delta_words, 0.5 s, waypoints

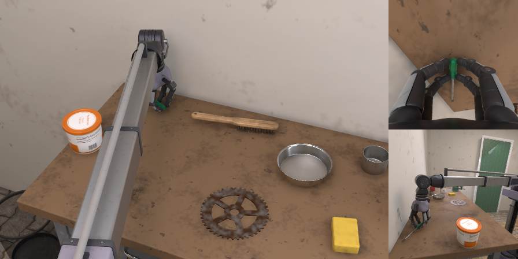R -157 1053 1392, 1 100 10, -73 7 -68, 11, tips 18 -13 147, 18 14 147, -18 12 146, -18 -12 146. Camera 1072, -3 64 77, 100 4 0

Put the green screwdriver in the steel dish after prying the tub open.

R left 3 down 1 near 29 tipnear 5 tipleft 1 close 11t500507498i500490496m500492497r500509498
